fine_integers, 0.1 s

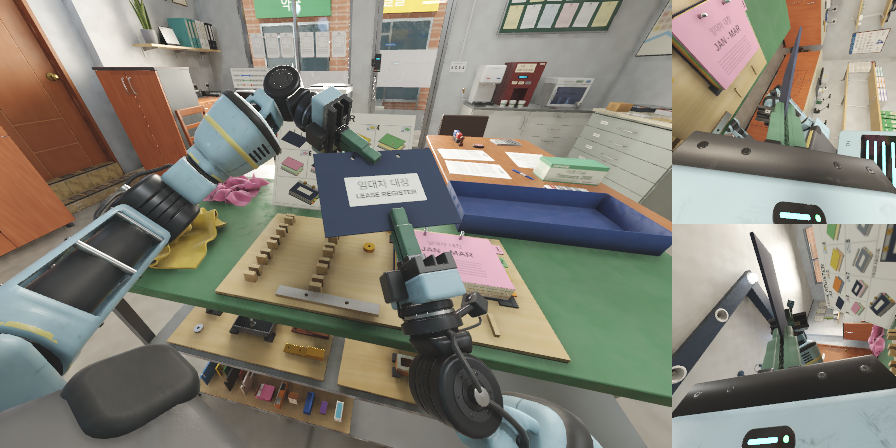R 509 115 195, 64 59 49, 35 34 -87, 3. L 573 192 253, -9 -91 -40, -36 -34 87, 2. Base. Head 32 35. Camera 227 46 379, 70 43 -57, 53 -85 0
50902,11494,19488,-9891,4396,-7315,279,57342,19174,25267,19380,-4181,1501,234,0,0,0,5552,6107

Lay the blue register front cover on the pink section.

50906,11513,19343,-9919,4413,-7308,0,57288,19143,25421,19311,-4191,1508,0,2,3,1,5552,6107
